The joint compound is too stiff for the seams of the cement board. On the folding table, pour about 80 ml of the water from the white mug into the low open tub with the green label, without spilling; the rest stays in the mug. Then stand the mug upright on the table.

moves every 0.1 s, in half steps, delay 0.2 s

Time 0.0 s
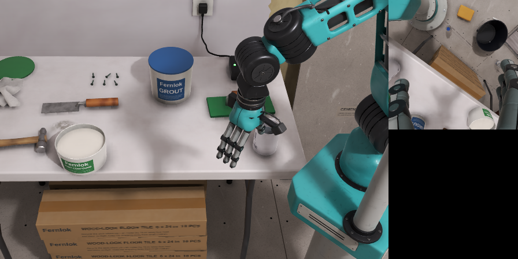C545 R535686427500600500431500427106t500436622i519562623m500562623r481562623

hold
R501502506499502502500
R503506514496506502500
R507510529492512505500
R512514548488520507500
R518522567482528510500
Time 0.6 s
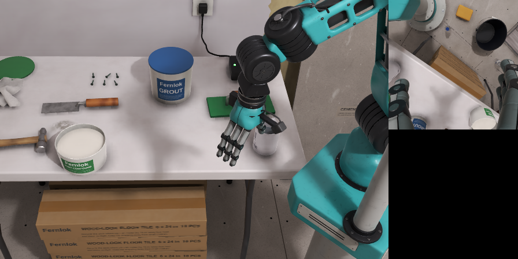C545 R536687430498600497428496431106t500436622i519562623m500562623r481562623

R524528585476536511500
R529534598471542512500
R535540604466544511500
R539544609463546509500
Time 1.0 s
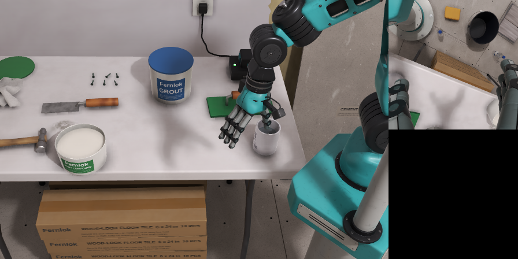C545 R541693447487598482414480453106t500436622i519562623m500562623r481562623

R541546613461548505500
R545546611458546501500
R549548604457544500500
R552548599455542499500
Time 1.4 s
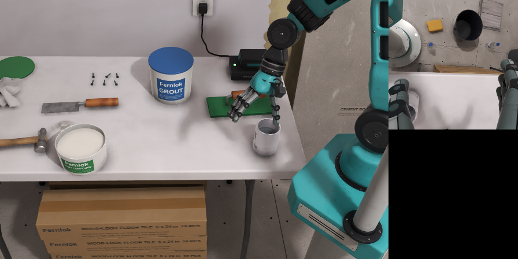C545 R548701468474590464406468488106t500436622i519562623m500562623r481562623

R557550599454540497500
R557552599454538494500
R555554595451536492500
R555556588452532490500
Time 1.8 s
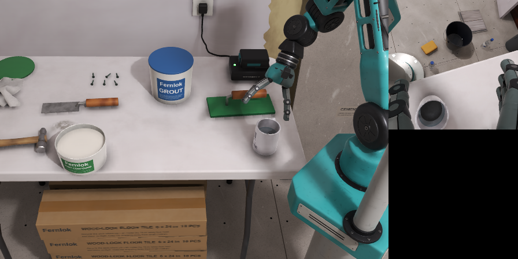C545 R561713491460572443409474532106t500436622i519562623m500562623r481562623

R552558577454526489500
R544556560463520490500
R532552542476512494500
R520542525486506496500
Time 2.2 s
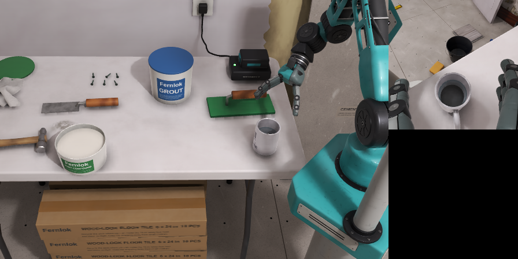C545 R571723507452555432416493554106t500436622i519562623m500562623r481562623

R509532508
R502518501500502500500
hold
hold
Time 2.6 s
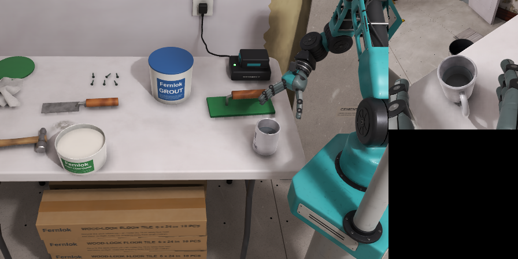C545 R575732511450550429419500558106t500436622i519562623m500562623r481562623

R498502499
R498508496t500504500i500496500m500496500r500496500
R495516492t500505500i500495500m500495500r500495500
R490532486
R484546480t500504500i500496500m500496500r500496500
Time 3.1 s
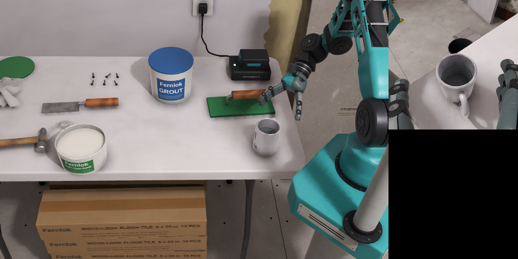C545 R575733510450550430419500558106t500438622i519560624m500560624r481560624

R480552475t500503500i500496500m500496500r500496500
R479552474t500503500i500499500m500499500r500499500
R480548475t500507502i500497501m500497501r500497501
R481540478t500499500i500500499m500500499r500500499
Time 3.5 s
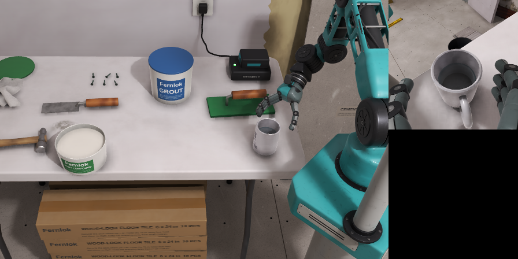C545 R571741507450550430419500558098t500443622i519555624m500555624r481555624

R485530483t500501500i500501500m500501500r500501500
R490520489t500510501i500495501m500495501r500495501
Rt500499499i500500499m500500499r500500499
R498502499t500503500i500498500m500498500r500498500
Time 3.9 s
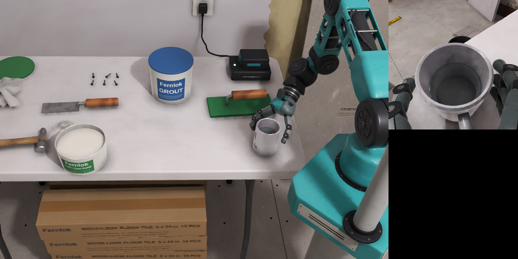C545 R567751502450550430419500558095t500445623i519555623m500555623r481555623

Rt500496498i500502499m500502499r500502499
hold
Rt500499499i500499500m500499500r500499500
R500502500t500503500i500495500m500495500r500495500
R500504500t500505500
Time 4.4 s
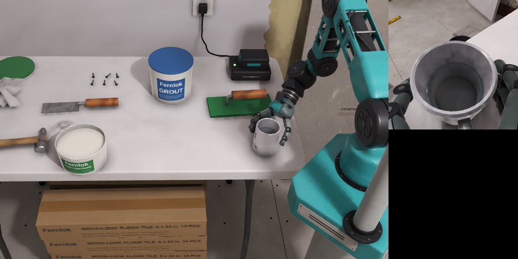C545 R567751501450550430419500558092t500446622i519553623m500553623r481553623

R500504500i500495500m500495500r500495500
Ri500495500m500495500r500495500
Rt500502500i500495500m500495500r500495500
Rt500502500i500495500m500495500r500495500
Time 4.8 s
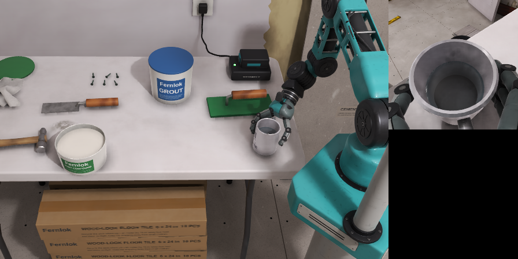C545 R567752501450550430419500558080t500451622i519546623m500546623r481546623

Rt500503500i500495500m500495500r500495500
Rt500504500i500495500m500495500r500499500
Rt500504500i500495500m500501500r500501500
Rt500504500i500495500m500501500r500501500
Rt500504500i500501500
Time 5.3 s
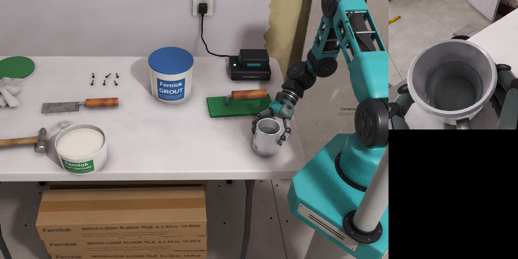C545 R567752501450550430419500558075t500453622i519541623m500543623r481544623

R500500500t500504500
Rt500501500i500499500m500499500r500499500
Rt500513500i500491500m500492500r500492500
Rt500527497i500484499m500485500r500485500
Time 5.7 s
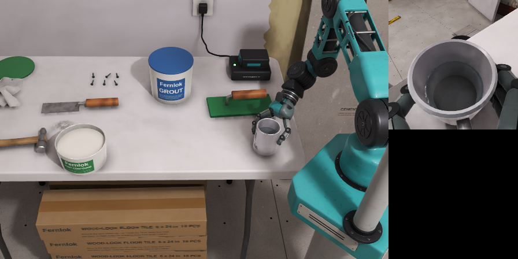C545 R567752501450550430419500558073t500456622i519542623m500544623r481545623

Rt500536492i500480498m500480499r500480499
hold
Rt500536491i500479497m500480498r500480498
hold
Rr500480499
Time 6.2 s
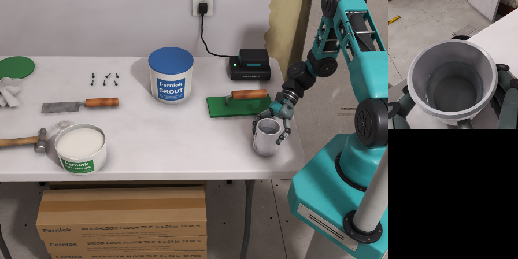C545 R567752501450550430419500558068t500459622i519540623m500542623r481542623

R499492502
R497482501
R488464500
R475450502500504500500
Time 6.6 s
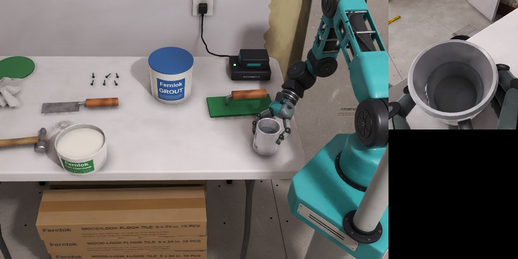C545 R567751501450551430419500558068t500459622i519540623m500542623r481543623

R451444506500508500500
R429446506500512500500t500535491i500481498m500477498r500476498
R413454505500516500500
R405460507499518502500
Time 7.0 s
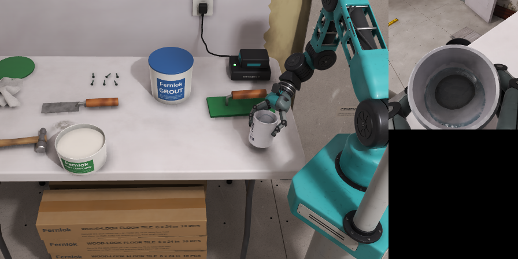C545 R561742502448551431420500561065t500461621i519537623m500541623r481543623

R401468509499520502500
R398472510502522501500
R401476509502522501500
R401478509500524500500
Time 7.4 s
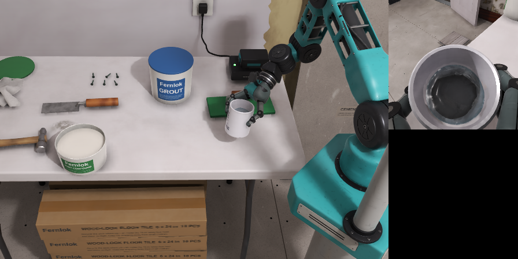C545 R540734504440550438429501570065t500461621i519537623m500541623r481543623

R399482508500524500500
R396486506502526501500
R395488508502526501500
R395490510500526500500
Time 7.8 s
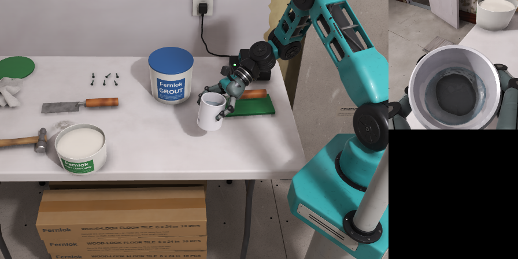C545 R519730505430550449441501581065t500461621i519537623m500541623r481543623

R394492509502526501500
R393492507506526502500
R394490502510526499500
R393490499514526500500
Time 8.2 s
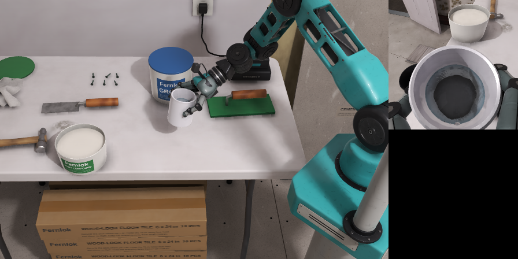C545 R493728507421550465459500591065t500461621i519537623m500541623r481543623

R394492498518526498500
R394492498519524496500
R391492495521522497500
R388494496521522497500
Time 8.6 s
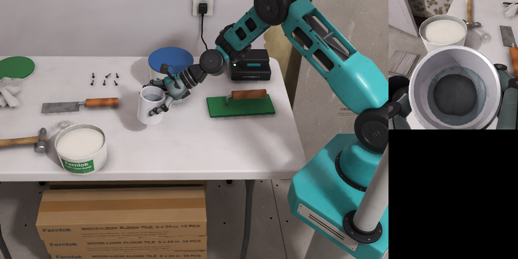C545 R472727507418554482474492596065t500461621i519537623m500541623r481543623

R392494497520520494500
R401494498520518494500
R417496499518514495500
R435496498515510495500
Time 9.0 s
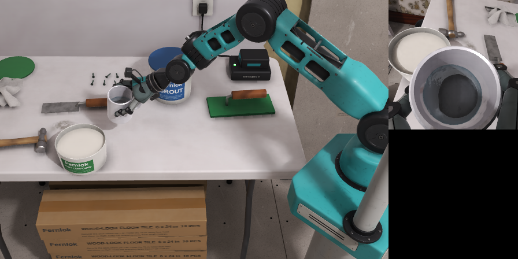C545 R446726506419558504489478597065t500461621i519536623m500541623r481543623

R454498501512508496500
R471500500508504498500
R487498501
R497498501503502499500
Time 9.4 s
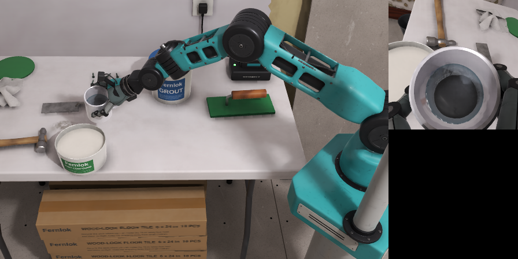C545 R434726506421560514494470595065t500461621i519536623m500541623r481543623

hold
hold
hold
hold
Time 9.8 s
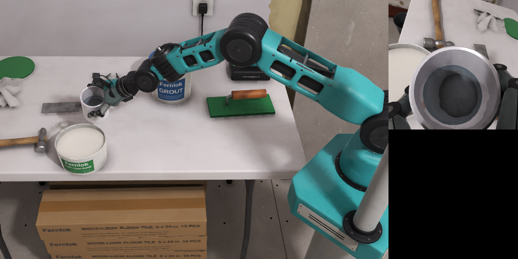C545 R432726506421560516495468595065t500461621i519536623m500541623r481543623

hold
hold
hold
hold
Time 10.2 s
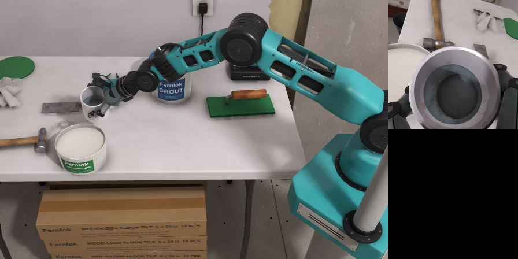C545 R432726506421560516495468595065t500461621i519536623m500541623r481543623

hold
hold
hold
hold
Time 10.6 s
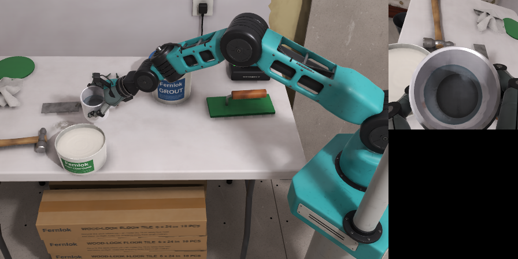C545 R432726506421560516495468595065t500461621i519536623m500541623r481543623

hold
hold
hold
hold
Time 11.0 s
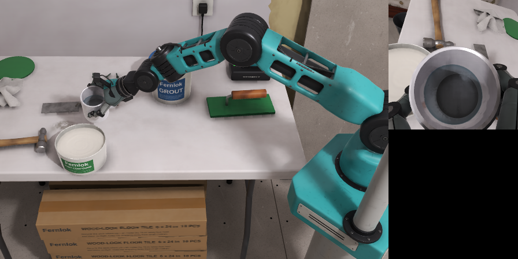C545 R432726506421560516495468595065t500461621i519536623m500541623r481543623

hold
R497498501501498498500
R496498499501496496500
R492498497505492492500
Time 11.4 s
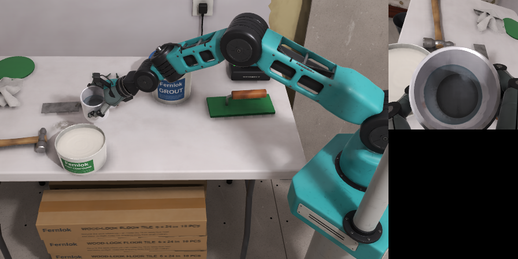C545 R432726506421560516495468595065t500461621i519536623m500541623r481543623

R487496494512490489500
R484496487522490485500
R483494482530490484500
R482494476533490483500
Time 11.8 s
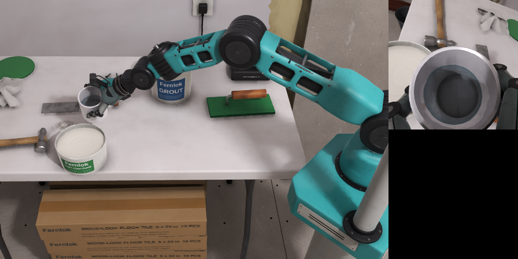C545 R430726505425564515487463592065t500461621i519536623m500541623r481543623

R485498478534492484500
R490500479534494489500
R494500480530494491500
R495500482526496493500
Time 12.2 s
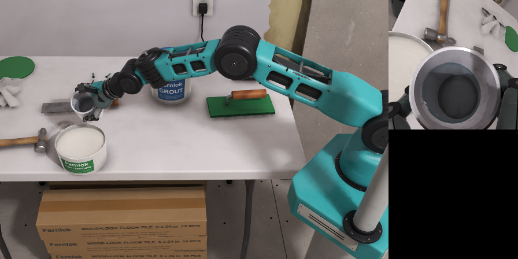C545 R427726501431568524476447581065t500461621i519536623m500541623r481543623

R495500485524500496500
R499502487520502499500
R500500488516500498500
R501502491514500497500
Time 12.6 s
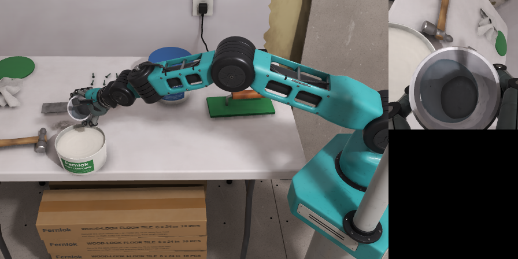C545 R425727497433564537471432567065t500461621i519536623m500541623r481543623

R498502492513500499500
R500502493513500499500
R500500493513500499500
R498500492513500499500t500536491i500480497
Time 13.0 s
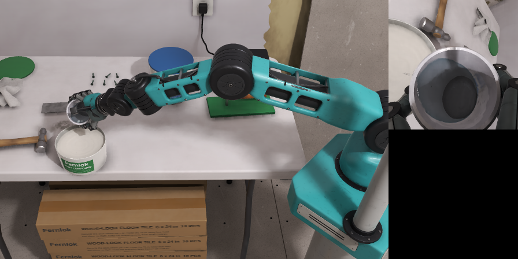C545 R425728496434561543471426560065t500461621i519536623m500541623r481542623

R500502493513502499500
R501502491514500497500
R501502491514500497500
R499500494513500499500
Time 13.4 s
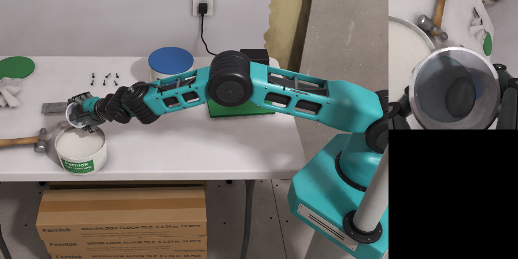C545 R425728495435558548470421554065t500461621i519536623m500541623r481542623

R498500492513500499500
R498502492513500499500
R500502493511500498500
R501502496511500498500
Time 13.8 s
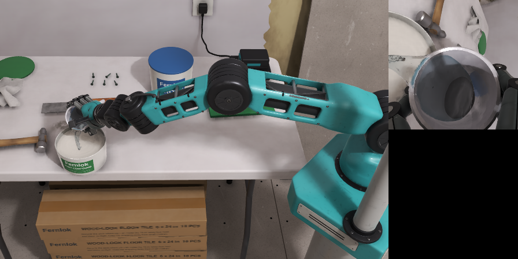C545 R425729493435554554469417547065t500461621i519536623m500541623r481542623

R501500496510500499500
R499500497
hold
hold
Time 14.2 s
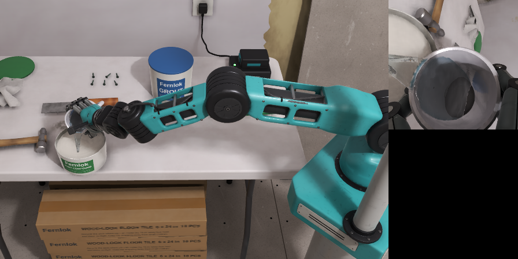C545 R425729492436550558468414540065t500461621i519536623m500541623r481542623

hold
hold
hold
R502496504493500500500
